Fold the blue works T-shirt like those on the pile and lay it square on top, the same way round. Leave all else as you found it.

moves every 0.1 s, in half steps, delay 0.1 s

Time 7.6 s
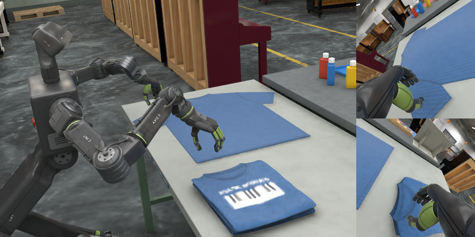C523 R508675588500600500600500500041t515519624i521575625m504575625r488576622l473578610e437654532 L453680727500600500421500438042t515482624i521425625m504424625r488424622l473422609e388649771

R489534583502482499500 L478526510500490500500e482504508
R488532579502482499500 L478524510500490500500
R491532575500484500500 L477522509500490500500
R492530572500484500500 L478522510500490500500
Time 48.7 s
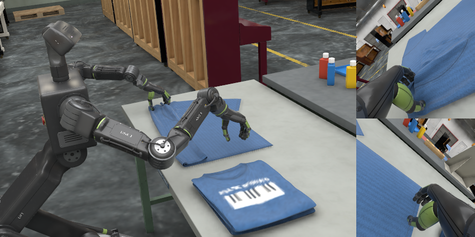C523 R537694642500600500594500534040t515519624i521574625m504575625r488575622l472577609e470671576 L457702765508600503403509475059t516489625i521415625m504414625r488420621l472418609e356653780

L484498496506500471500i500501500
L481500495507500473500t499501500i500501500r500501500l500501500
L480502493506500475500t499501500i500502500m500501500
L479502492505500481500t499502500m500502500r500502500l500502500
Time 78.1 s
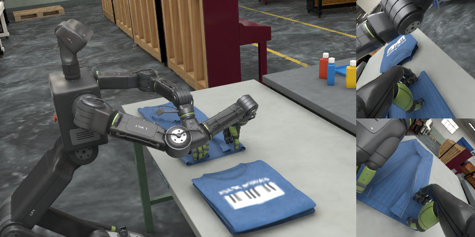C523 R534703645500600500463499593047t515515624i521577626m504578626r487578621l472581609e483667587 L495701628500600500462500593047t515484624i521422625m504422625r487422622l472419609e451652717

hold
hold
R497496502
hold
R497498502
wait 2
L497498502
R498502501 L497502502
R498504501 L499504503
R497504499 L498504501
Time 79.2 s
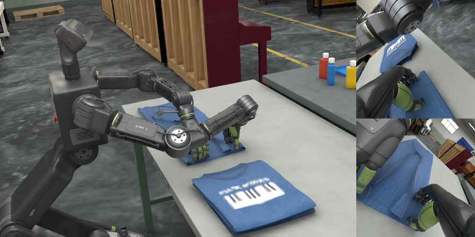C523 R534703645500600500463499593047t515515624i521577626m504578626r487578621l472581609e483667587 L494702628500600500462500593047t515484624i521422625m504422625r487422622l472419609e451652717

R496504500 L498504501
R497504502 L497504502
R498504501 L497504502i500500501
R498504501i500501500 Lm500500501
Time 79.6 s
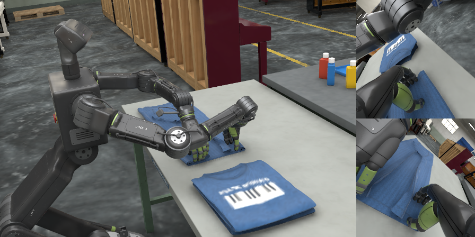C523 R534704645500600501463499593047t515515624i521577626m504578625r487578621l472581609e483668587 L494702628500600500462500593047t515484624i521422625m504422625r487422622l472419609e451652717

Rt500501501 L498504501
R498506501 L498506501
Ri499501500
Rt500502500
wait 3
Rt500506500i500495500m500495500r500495500l500495500 Lt500495500i500505500m500505500r500505500l500504500
R498504501
Ri501495500m500495500r500495500l500495500 Lt500495500i500506500m500505500r500505500l500504500
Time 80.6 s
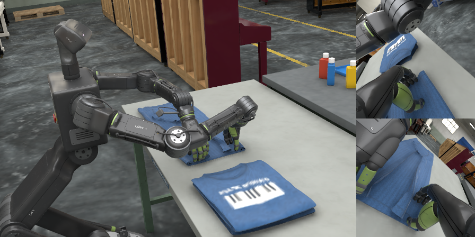C523 R534704645500600500463500593046t515516625i520577625m504577626r487577621l472580609e483668588 L495702628500600499462501593045t515484624i521424626m504423625r487423622l472420609e450653717

Rt500505500i501495500m500494500r500495500l500495500 Lt500495500i500506500m500505500r500505500l500504500
Rt500505500i500495500r500495500l501495500 Li500506500m500505500r500506500l500504500
Rt500506500i500494500m500494500r500495500l501495500 L498504504t500495500i500506500m500505500r500505500l500504500
Rt500506500i500494500m500494500r500495500l500495500 Lt500495500i500506500m500505500r500506500l500505500
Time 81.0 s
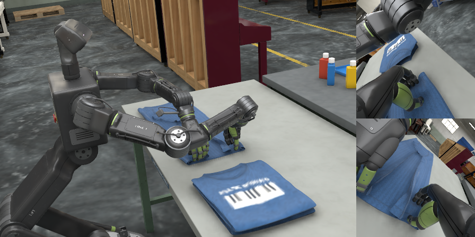C523 R534704645500600500463500593035t515520625i521571626m504570626r487570621l472572609e483668588 L495702628500600499463501593034t515480625i521430626m504430625r487430622l472426609e451653717

Rt500507500i500494500m500494500r500495500l500495500 Lt500494500i500506500m500505500r500506500l500505500
Rt500507500i500494500m500494500r500495500l500495500 L497506502t500494500i500506500m500505501r500506500l500505500
Rt500508499i500494499m500494499r500495500l500495500 Lt500494499i500507499m500504500r500506500l500505500
Rt500508499i500493499m500494499r500495500l500495500 Lt500494500i500507500m500505500r500506500l500506500
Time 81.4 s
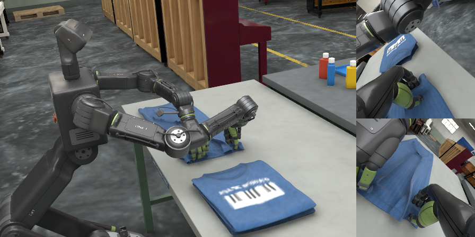C523 R534704645500600500463500593024t515525625i521564626m504563626r487564621l472566609e483668588 L495702628500600500462500593023t515475625i521437626m504436625r487437622l472432609e451653717

Rt500508499i500494500m500494500r500495500l500495500 Lt500494500i500506500m500505500r500506500l500506500
Rm500495500r500495500l500495500 Li500506500m500504500r500506500l500506500
Rt500506500i500495500m500495500r500495500l500495500 Lt500493499i500507499m500505500r500506500l500506500
Rt500506500i500493500m500494500r500495500l500495500 Lt501492499i500507499m500505500r500506499l500506500
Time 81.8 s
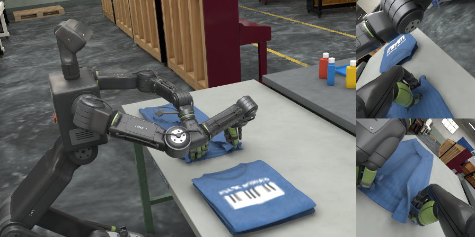C523 R534704645500600500463500593012t515531625i521558626m504557626r487558622l472560609e483668588 L494702628500600500462500593013t514471625i521444626m504442625r487444622l472439610e451653717

R497506499t500507500m500494500r500495500l500494500 L498504504t501491499i500507499m500505500r500507499l501506500
Rt500503499i500492498m500493499r500495500l500494500 Lt501497499i500502499m500505500l501506500
R497506499i500493498m500492499r500495500l501494500 L498506504m500506500l500506500
Rt502518494i499490496m501494497r500495500 Lm500506499
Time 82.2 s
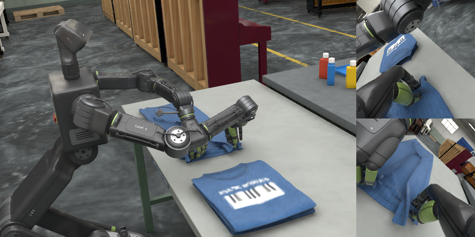C523 R534704645500600501463499593005t514532626i521553626m504553627r487552622l472553609e483668588 L494702628500600500463500593007t515469626i521448626m504446626r487451622l472447610e451653717

Rt503531489i498485494m501493495 Lt500493499i500501500m500502500
Rt505540482i497481491m501491494 Lt501480495i500508497m500503498
Lt503468489i499515494m501506496
Lt505460482i498521490m501510494
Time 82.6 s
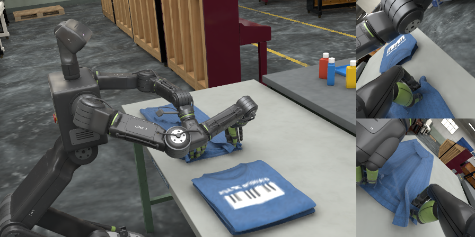C523 R534704645500600501463499593001t515535625i523552626m504552626r487548622l473549609e483668588 L494702628500600500463500593006t515470625i521449626m504449626r487452622l472451610e451653717

Rt504537482i496479490
hold
hold
hold
R497504499
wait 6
R497490502 L496488505
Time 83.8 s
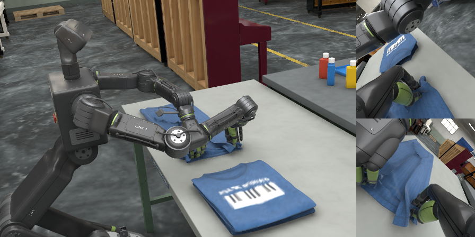C523 R534704645500600501463499593001t515536625i523552626m503552626r487548622l473549609e483668588 L495702628500600500463500593003t514467625i520449626m504449625r487452622l472451610e451653717

R496472505 L495472508
R494462510 L494462510
R493458511 L493460511
R492458510 L494460510
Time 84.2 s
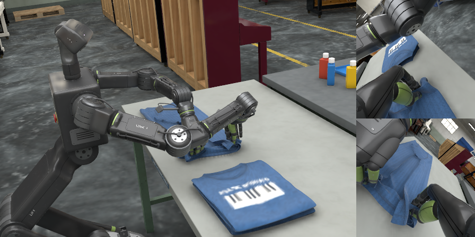C523 R534700646499600500464499593001t515536625i523552626m503552626r487548622l473549609e484666588 L494698629500600500462500593003t515467625i520449626m504449625r487452622l472451610e451650719

R493462509 L495462508
R496476505 L496476505
hold
R498496501
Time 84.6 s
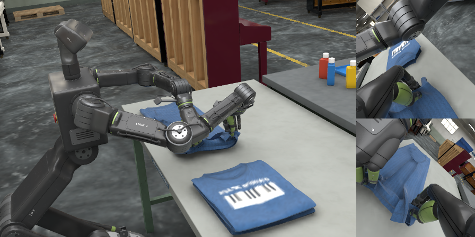C523 R533692648500600500463500593001t515536625i523552626m503552626r487548622l473549609e485663589 L493691631500600500463500593003t515467625i520449626m504449625r487452622l472451610e451647720

hold
hold
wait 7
R493478511 L493476511
R490458522 L489456521e497462523
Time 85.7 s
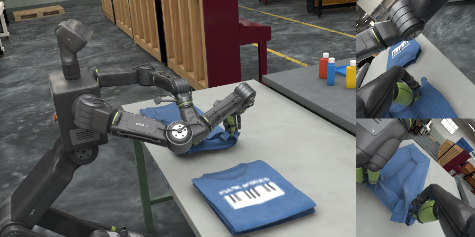C523 R533692648500600500464500593001t515536625i523552626m503552626r487548622l473549609e485663589 L494691631500600500463500593003t515467625i520449626m504449625r487452622l472451610e451647720

R484448535 L484450535
R480450544 L480452544
R478452553 L476452554
R474454562 L474454562500500500500
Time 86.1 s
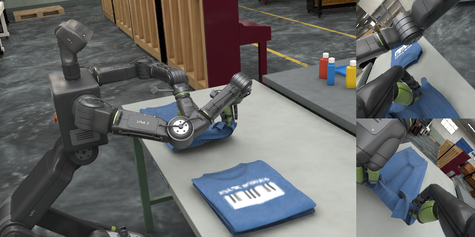C523 R530683654500600500464500593001t515536625i523552626m503552626r487548622l473549609e486660593 L491681638500600500462500593003t515467625i520449626m504449625r487452622l472451610e449640728

R471456568 L472456567
R469458574 L469460574e470484564
R469462577 L467462578e463482568
R468464579 L466464580
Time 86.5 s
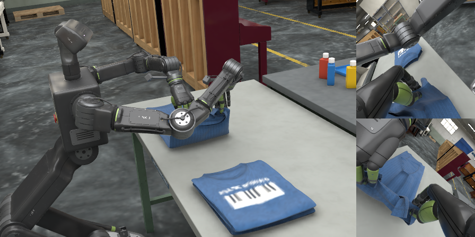C523 R525673669500600500464500593001t515536625i523552626m503552626r487548622l473549609e488656602 L485672652501600500462500593003t515467625i520449626m504449625r487452622l472451610e443636742

R468470579 L468470579
R467472578 L468472579
R469476577 L468476575
R471480573 L468480572
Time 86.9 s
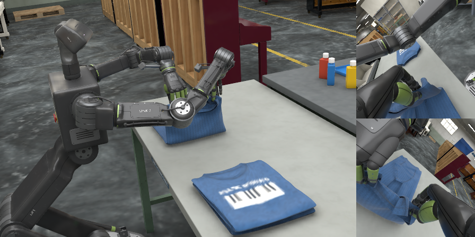C523 R518667687500600500464500593001t515536625i523552626m503552626r487548622l473549609e487651614 L478665670501600500462500593003t515467625i520449626m504449625r487452622l472451610e433635756

R472484567 L471486568e451500547
R474488562e490474546 L474488562e451502543
R477490555i496479490 L477490555e459502533
R480492544500502500500 L481494546
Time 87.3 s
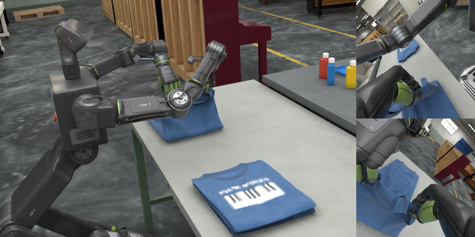C523 R512664702500600500464500593001t515536625i523552626m503552626r487548622l473549609e485646626 L472662686501600500462501593003t515467625i520449626m504449625r487452622l472451610e422635767

R486498524 L487496526
L494498506
R501498497
hold
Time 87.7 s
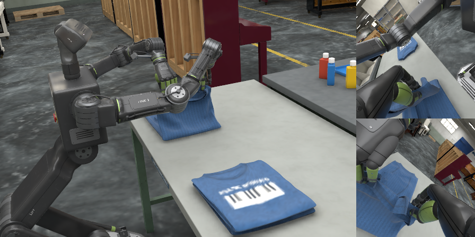C523 R509663709500600499464501593001t515536625i522552626m503552626r487548622l473549609e484644631 L469661693501600500463500593003t515467625i520449626m504449625r487452622l472451610e417636771

hold
hold
hold
R498496497
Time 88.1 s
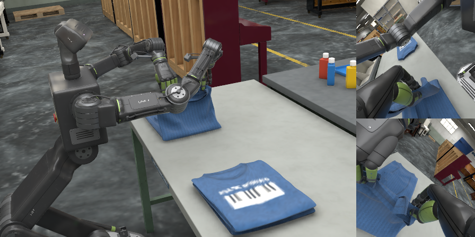C523 R510663709500600500464500593001t515536625i522552626m503552626r487548622l473549609e484644631 L469662692500600500463500593003t515467625i520449626m504449625r487452622l472451610e417636771

R499496494 L500498496
hold
hold
hold
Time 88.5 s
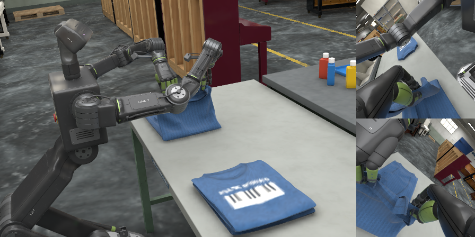C523 R510663708500600500464500593001t515536625i522552626m503552626r487548622l473549609e484644630 L469662692500600500463500593003t515467625i520449626m504449625r487452622l472451610e418636771

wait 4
R499494498 L498494497
R499484498e499484503 L498482497e502486499
R498466497e499468503 L499466498e500468500
R498452497e499454503 L499452498e500456500
R498446497e498450504 L499446498e502452499
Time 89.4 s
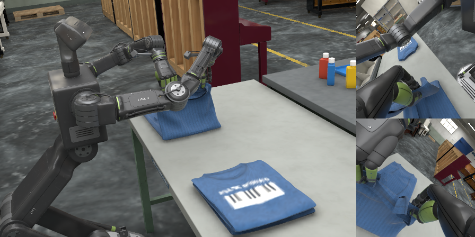C523 R510659708500600500464500593001t515536625i522552626m503552626r487548622l473549609e484641630 L469658692500600500463500593003t515467625i520449626m504449625r487452622l472451610e418632771

R498444497e499448505 L498446497e502452499
R499450498e499450503 L498450497e502454499
R497462499e500458500 L498460497e500460500
R498476497e500472500 L499476498e498472501
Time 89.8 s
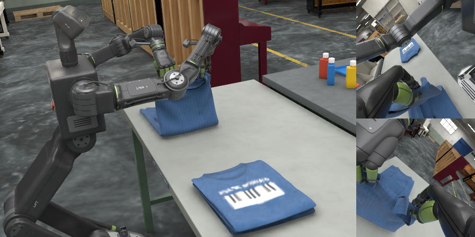C523 R510648709500600500464500593001t515536625i522552626m503552626r487548622l473549609e484630631 L469646692500600500463500593003t515467625i520449626m504449625r487452622l472451610e418621770

hold
hold
hold
hold
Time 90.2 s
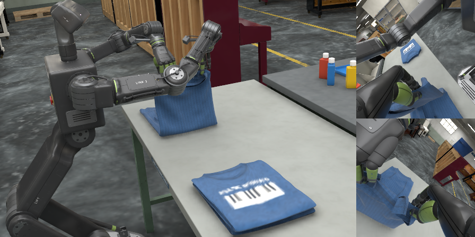C523 R510645708500600499464500593001t515536625i522552626m503552626r487548622l473549609e484626630 L469644692500600500463500593003t515467625i520449626m504449625r487452622l472451610e418618771

hold
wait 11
L498496497
R499498494 L499496494500502500500 B500500501
R499498491 L499498494 B500500503
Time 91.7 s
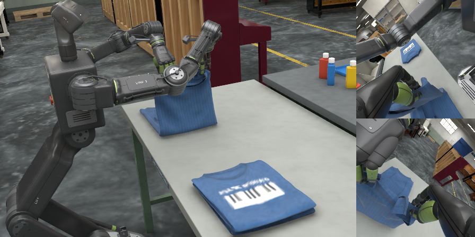C523 R510645708500600500464500593001t515536625i522552626m503552626r487548622l473549609e484626630 L469644692500600500463500593003t515467625i520449626m504449625r487452622l472451610e418617771

R501498490500502500500 L499498494 B501500504
R500496488 L499498491500502500500 B501500505
R501498486500502500500 L501498490 B501500506
R501498483500504500500 L500498488500504500500 B501500508
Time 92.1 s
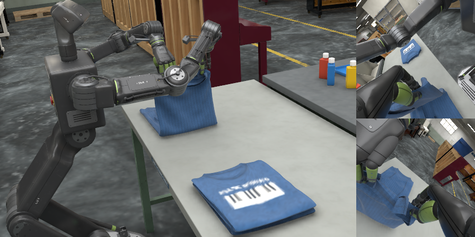C523 R510645708500600500464500593001t515536625i522552626m503552626r487548622l473549609e485627630 L469643692500600500463500593003t515467625i520449626m504449625r487452622l472451610e417618771

R502498480 L501498486 B501499509
R504498479500504500500 L500498484500504500500 B501499510
R505496476500504500500 L501498483500504500500 B502500510
R504496475500504500500 L501498483500504500500 B502500511
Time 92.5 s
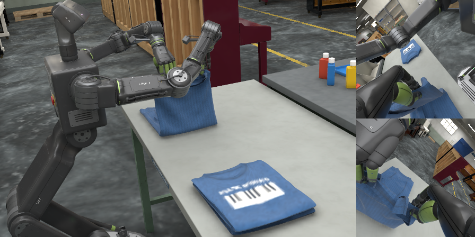C523 R510645708500600499464500593001t515536625i522552626m503552626r487548622l473549609e487629629 L469644692500600500463500593003t515467625i520449626m504449625r487452622l472451610e417618770

R504498475500506500500 L501498483500506500500 B502500513
R504500472500506500500 L502498480500506500500 B502499514
R505498469500506500500 L501498478500506500500 B502499515
R506498466500506500500 L503498477502506499500 B502500516
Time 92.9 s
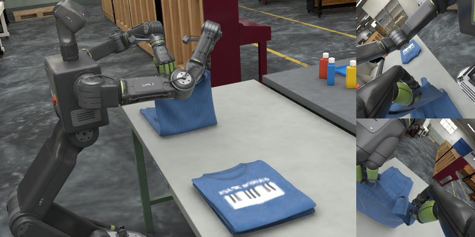C523 R510645708500600500464500593001t515536625i522552626m503552626r487548622l473549609e490631628 L469643692500600500463500593003t515467625i520449626m504449625r487452622l472451610e416618769

R506496466500506500500 L502498476502506499500 B503500517
R507498468500508500500 L502498476500508500500 B503499518
R507498465500508500500 L505498476500508500500 B503499519
R507498461500508500500 L503498473500508500500 B503499519
